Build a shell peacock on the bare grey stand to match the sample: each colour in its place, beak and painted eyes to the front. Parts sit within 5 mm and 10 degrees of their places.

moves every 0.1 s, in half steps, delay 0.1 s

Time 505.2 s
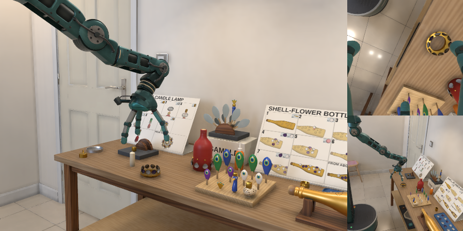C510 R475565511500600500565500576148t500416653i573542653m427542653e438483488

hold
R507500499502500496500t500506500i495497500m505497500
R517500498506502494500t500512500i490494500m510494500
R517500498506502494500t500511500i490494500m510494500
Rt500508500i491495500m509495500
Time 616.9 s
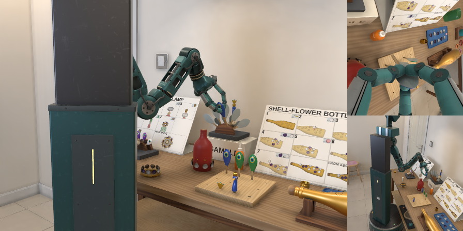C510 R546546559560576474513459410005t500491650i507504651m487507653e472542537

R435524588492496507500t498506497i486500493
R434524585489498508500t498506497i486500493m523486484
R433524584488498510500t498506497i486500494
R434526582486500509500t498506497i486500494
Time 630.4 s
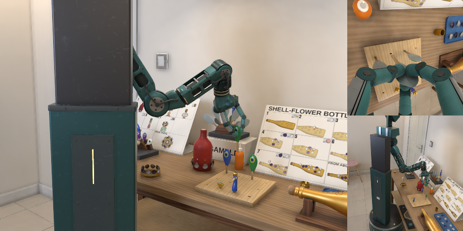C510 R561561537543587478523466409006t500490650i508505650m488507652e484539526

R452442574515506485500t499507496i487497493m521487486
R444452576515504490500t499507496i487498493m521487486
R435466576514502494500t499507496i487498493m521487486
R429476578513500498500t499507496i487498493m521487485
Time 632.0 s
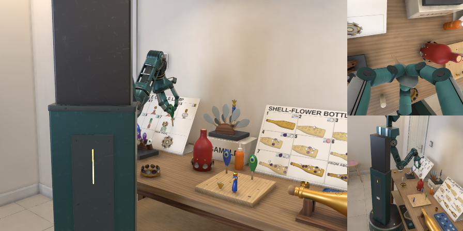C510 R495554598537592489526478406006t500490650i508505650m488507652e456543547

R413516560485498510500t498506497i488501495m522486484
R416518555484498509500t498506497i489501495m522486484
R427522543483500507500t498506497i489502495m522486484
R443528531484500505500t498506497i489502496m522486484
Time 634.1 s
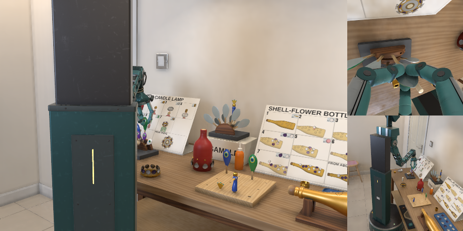C510 R469573617528592473529465411006t500490650i509505650m488507652e448540557

R500512500t498506497i489503496m522485483
R500512500t498506497i489503496m522485483
R500510500t498506497i489503496m522485483
R500510500t498506497i489503496m522485483
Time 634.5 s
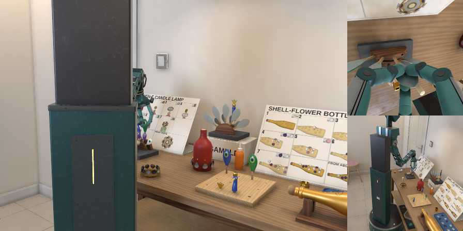C510 R469576617528592473529465411006t500490650i509505650m488507652e448541556

R500508500t498506497i489503496m522485483
R500504500t498506497i489503496m522485483
Rt498506497i489503496m522485484
Rt498506497i489503496m522485484
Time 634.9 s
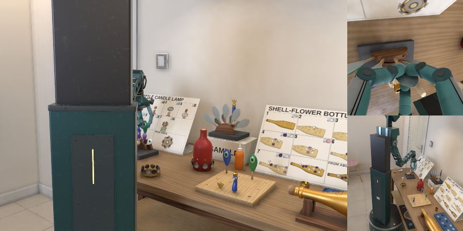C510 R469577617528592473529465411006t500490650i509505650m488507652e448541556

Rt498506497i489503496m522485483
Rt499503499i495501498m512492493
Rt500500501i499500500m501500500
Rt500499500i501500500m499500500
Rt500498500i502501500
Rt500497499i502501500m500500499
Rt500497500i503502500m499501499
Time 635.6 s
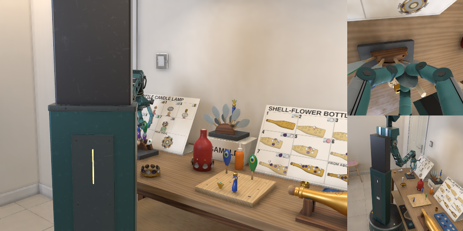C510 R469577617528592473529465411010t500488650i510506650m485509653e448541556

Rt500490501i510506501m494504499
Rt500490502i509505502m493504500
Ri507504502m495503501
Rt500497501
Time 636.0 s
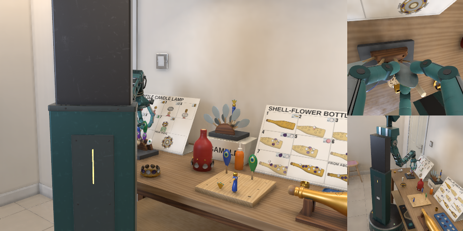C510 R469577617528592473529465411028t500478652i518511652m480512652e448541556

R499494502
R496484503t500499500i501501500
R496464503t500499500
R497444501
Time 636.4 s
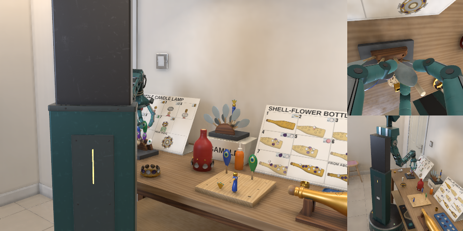C510 R468575617528592473529465411032t500476652i520512652m478513653e448540557

R503438490
R516446474
R537458461503500499500t500494500i505503500m496502499
R558474451508500498500
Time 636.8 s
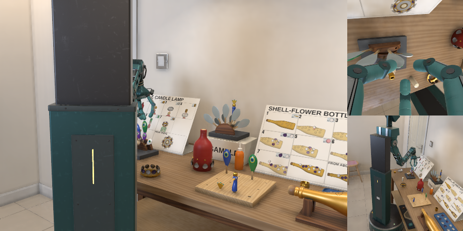C510 R470562614528592474530466411033t500476652i521512652m478513653e450540558

R573488444512500495500m496502500
R580496434512500495500i502501500
R582500430510500494500
R584502431506502494500
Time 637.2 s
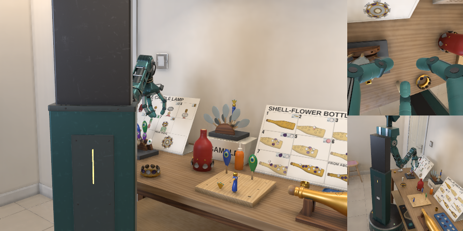C510 R486560601531594483529473408043t500470652i526515652m474515653e455544546

R586500432504502493500
R586496432505502491500
R587494435503502490500
R586494437503502490500
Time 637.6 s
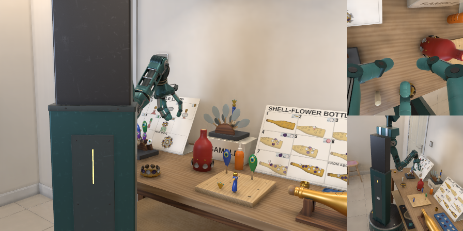C510 R505559586535592486526476407043t500470652i526515652m474515653e459546538

R587492435501502489500
R587492435501504489500
R587492435500504491500
R587492435498502492500
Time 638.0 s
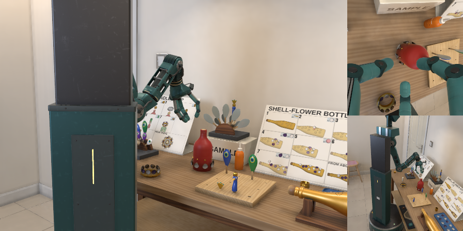C510 R524558571542590487523476406043t500470652i526515652m474515653e465545533

R585496434496502491500
R582498430495502493500
R581500428494502494500
R580504427492500498500
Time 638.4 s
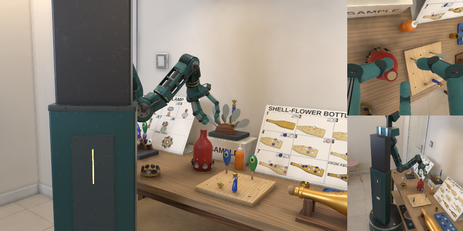C510 R543557556546587484520472406043t500470652i526515652m474515653e474543530

R576510425491500500500
R574516424492498502500
R570524424489496508500
R565532424489494512500
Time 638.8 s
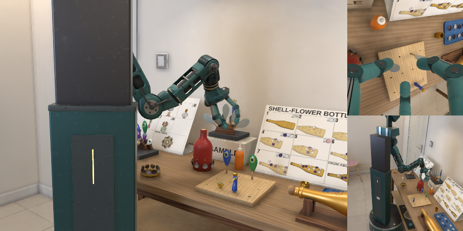C510 R560560539545587479522467408043t500470652i526515652m474515653e484538525

R553540431491492518500
R538544441491492520500
R532544453494492515500
R537544465
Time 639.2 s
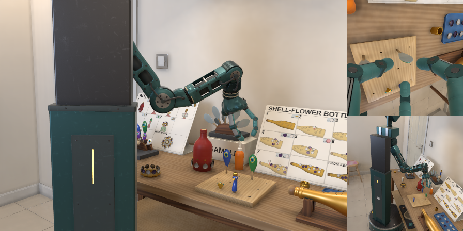C510 R570569524534591476532465412043t500470652i526515652m474515653e495532520

R533540477499498502500
R520532488
R509520496
hold
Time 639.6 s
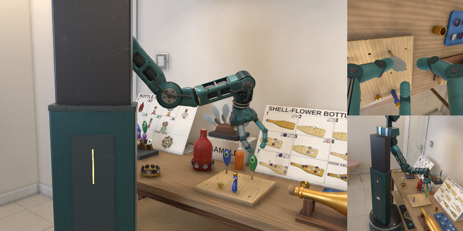C510 R576577520532592476534465413043t500470652i526515652m474515653e498529519

hold
hold
hold
R500510500
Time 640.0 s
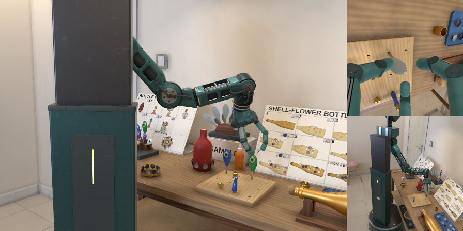C510 R576578520532591476534465413043t500470652i526515652m474515653e498529519

R500520500
R497534501
R497544501
R500540500
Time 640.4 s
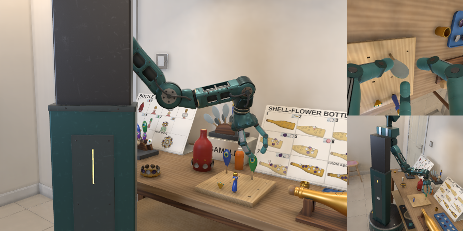C510 R576583520532591476534465413043t500470652i526515652m474515653e497530519

R502526501
R500512500
hold
hold
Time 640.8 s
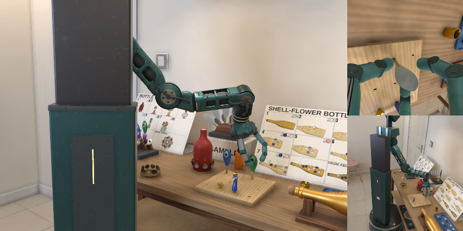C510 R576588520532591476534465413043t500470652i526515652m474515653e497530519

R500498500t500502500i498499500m503498500
Rt500504500i496498500m505497500
Rt500504500
Rt500504500i496498500m505497500
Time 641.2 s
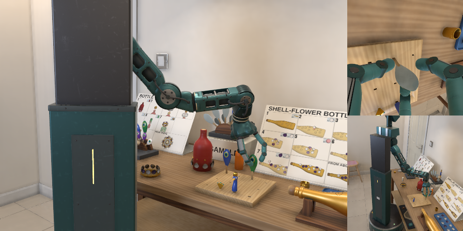C510 R576588520532591476534465413036t500474652i523513652m478513653e497530519

Rt500504500i496498500m505497500
Rt500504500i496498500m505497500
Rt500504500i496498500m505497500
Rt500504500i496498500m505497500
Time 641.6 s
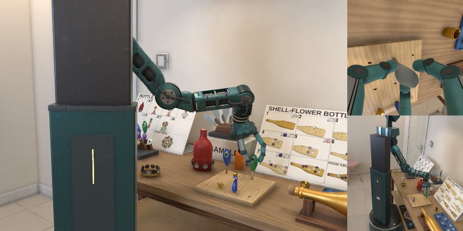C510 R576588520532591476534465413025t500479652i519511652m484509653e497530519

Rt500504500i496498500m505497499
Rt500504500i496498500m505497499
Rt500504500i496498500m505497500
Rt500504500i499500500m500500499
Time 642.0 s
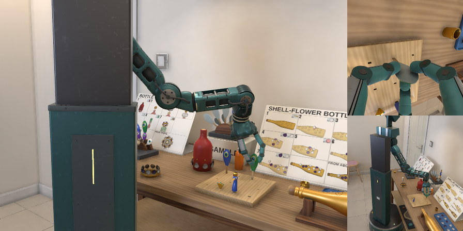C510 R576588520532591476534465413016t500483652i515509653m488507653e497530519

Rt500501500i498499499m502499499
Rt500505498i491495496m509495495
Rt500510494i485491491m517490490
Rt500514493i482490489m521488487
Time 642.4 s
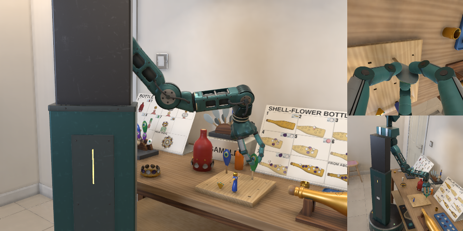C510 R576588520532591476534465413010t500487651i512507651m488507652e497530519

Rt500511494
R500498500i486493492
R500488500i487493492m520489487
R500474500i487494492
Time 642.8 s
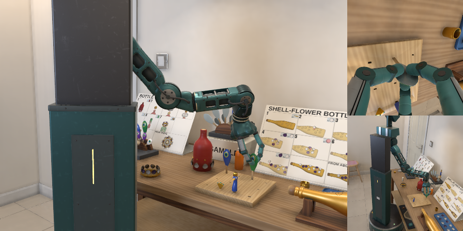C510 R576587520532591476534465413007t500489650i510506650m488507652e497530519

R496456503i487494492
R491440504502502501500i487494492
R478438511504502505500i487495493
R470446518508502506500i487495493
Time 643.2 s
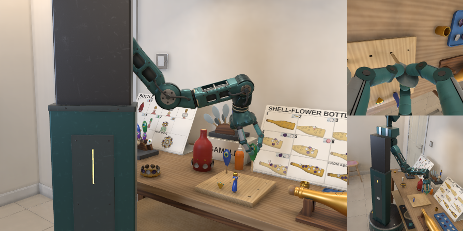C510 R573575521531592477534467412007t500489650i509505650m488507652e497530519

R476454524511504501500t499508496i487496493
R487460529514508496500i487496493m521488487
R485460544519512494500t499507496i487497493
R476458558524514497500t499507496i487497493
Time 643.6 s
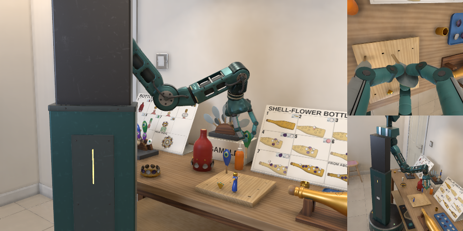C510 R569566528532594485528476407007t500489650i509505650m488507652e494532520

R463460569529514502500t499508496i487497494m521487486
R452464574530512507500t499507496i487498494
R444468576531508514500t499507496i487498494
R438472578531504519500t499507496i487498494m521487486
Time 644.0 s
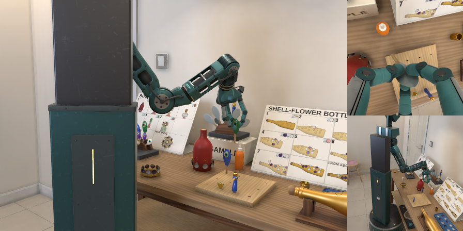C510 R559558545527596504520498402007t500489650i509505650m488507652e490535522

R434474574529500522500t499507497i487498494m521487486
R428480571525498525500t499507497i487499494
R422486565522496527500t499507496i487499494m521487485
R420492562519494528500t499507496i487499494m522487485
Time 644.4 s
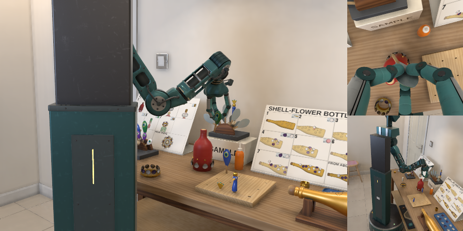C510 R543553561510597522519520404007t500489650i509505650m488507652e486537524

R415502557515490528500t499507496i487499494m522487485
R413510553510486528500t499507496i487500494m522487485
R412522546507484529500t499507497i487500495m522487485
R412534542504484527500t499506497i487500495m522486485
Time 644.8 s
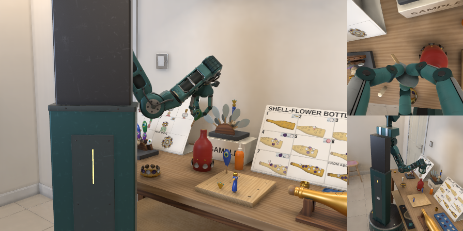C510 R524555573487594530522532408007t500489650i509505650m488507652e480541527

R413546535500482525500t499506497i487500495
R418552531499482522500t498506496i487501494
R430554533501484519500t498506496i487501494m522486484
R442556537503488515500t498506497i488501495m522486484
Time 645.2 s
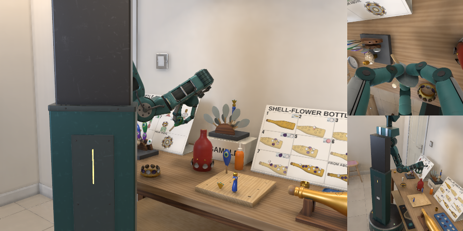C510 R505566581468591527528537411007t500489650i509505650m488507652e471544529

R450560548506494514500t498506497i488501495m522486484
R454564557507500513500t498506497i488502495m522486484
R459562555507502508500t498506497i488502495m522486484
R465554545506502506500t498506497i488502495m522486484
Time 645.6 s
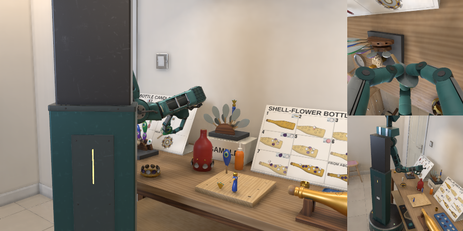C510 R495579593459586530526543414007t500489650i509505650m488507652e465546530

R475536530t498506498i488502496m522486484
R483520518502500501500t498506498i488502496m522486484
R492508507t498506497i488502495m523486483
Rt498506496i488502495m523486483
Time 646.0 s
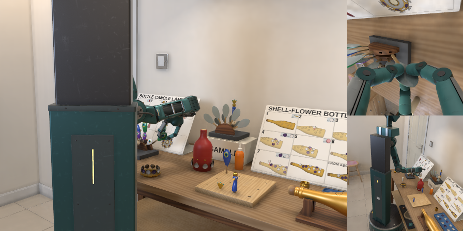C510 R491585598457585531526545414007t500489650i509505650m488507652e463546531

R500500500t498506496i488502495m523485483
Rt498506497i488502495m523485483
Rt498506497i488502495m523485483
R498502504t498506497i488502495m523485483
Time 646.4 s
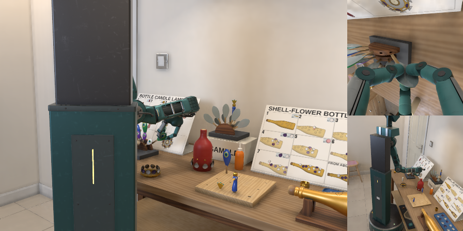C510 R490585598458585532526545414007t500489650i509505650m488507652e463546531

R498504508499500502500t498506497i488503495m523485483
R495506509t498506497i488503496m523485483
R494506508t498506497i488503496m523485483
R493506505t498506497i488503496m523485483
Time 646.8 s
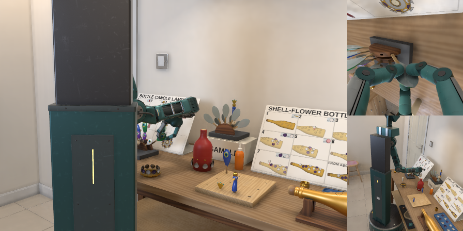C510 R490586599457585531525545414007t500489650i509505650m488507652e463546531

R493506505t498506498i488502496m523485483
R493506505t498506498i488502496m523485483
R492506507t498506497i488502496m523485483
R492506507t498506497i488502496m523485483
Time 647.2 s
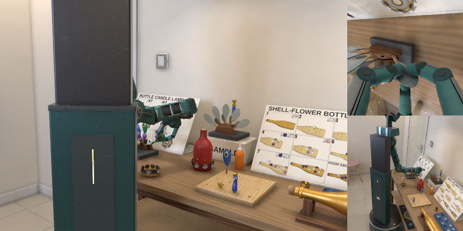C510 R488587601457585531525545414007t500489650i509505650m488507652e462546531

R493506505t498506497i488502495m523485483
R493506505t498506497i488502495m523485483
R493506505t498506497i488503495m523485483
R495504504t498506497i488503496m523485483
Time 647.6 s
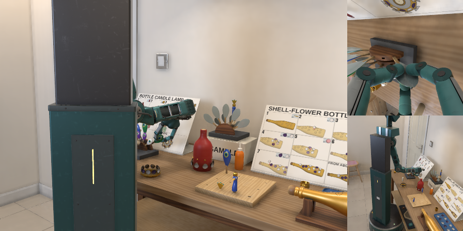C510 R486589602457585531525545414007t500489650i509505650m488507652e461546531

R498502504t498506497i488503496m523485483
Rt498506497i488503496m523485483
Rt498506497i488503496m523485483
Rt498506497i488503495m523485483
Rt498506497i488503495m523485483
Rt499504498i491502497m518488488
Rt500501499i497501499m506496496
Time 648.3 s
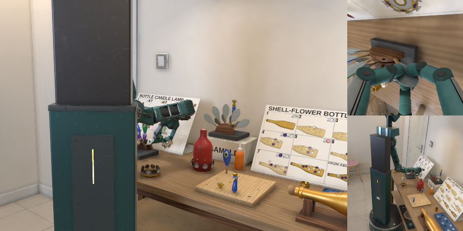C510 R486589602457585531525545414007t500489650i509505650m488507652e461546532

Rt500499500i501500500m499500500
Rt500499500i501501500
Rt500498500i502501500m499500500
Rt500497500i502501500m499500499
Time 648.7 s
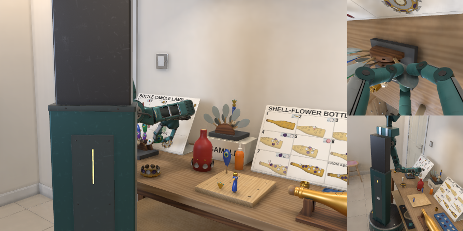C510 R486589602457585531525545414011t500488650i511506650m485508653e461546532

Rt500493501i506504501m495503500
Rt500490501i509505501m492504499
Rt500492502i508504502m494503500
hold
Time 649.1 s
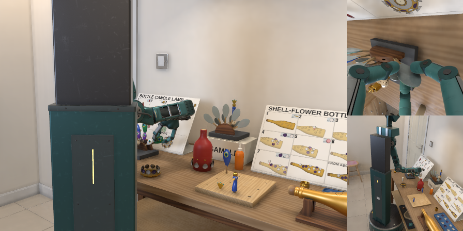C510 R486589602457585531525545414028t500478651i518511651m479512652e461546532

R501498498t500498501
R504490497i501501500
R508480498502498501500
R519466503505494496500
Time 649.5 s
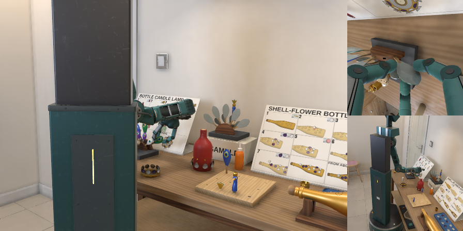C510 R487587602457584532526545415031t500476652i520512652m479512652e462546532

R532456512509490491500
R541450524514486487500
R548446533516480483500t500497500i503502500m498501500
R550442538517478482500t500494500i506503500m495503500
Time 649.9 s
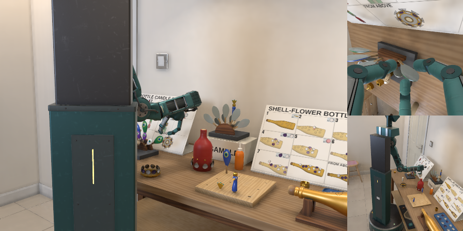C510 R496576606461585535539550422033t500475652i521512652m478513652e470543537

R548438537517478482500
R547434536516478479500
R547430539516478479500
R547428539516478479500
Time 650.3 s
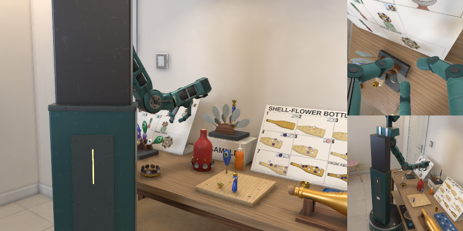C510 R507562615468586540559551437044t500470652i526515652m474515652e482535545

R547428539514478478500
R549432540514478478500
R551438541514478478500
R554446543514478478500
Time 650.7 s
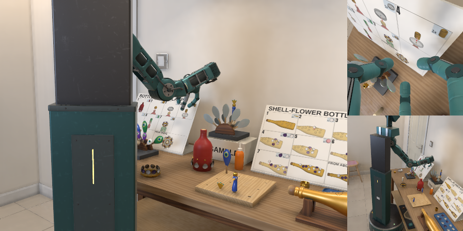C510 R518547624476586544576545454044t500470652i526515652m474515652e493523554

R558454544511480479500
R556462543508484481500
R548466537507490488500
R533474524504494493500
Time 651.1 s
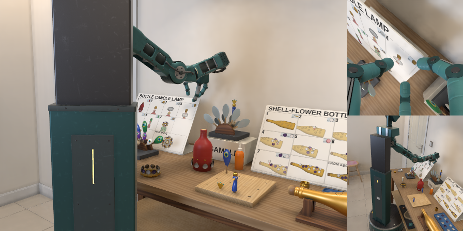C510 R530538633481586547587537467044t500470652i526515652m474515652e503506562

R518482512
R508492506
hold
R500500500
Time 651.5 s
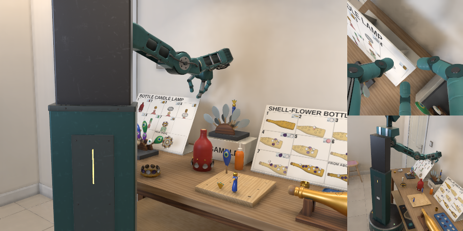C510 R533536634482586547588536468044t500470652i526515652m474515652e505501564

hold
hold
B492500500
B479500500
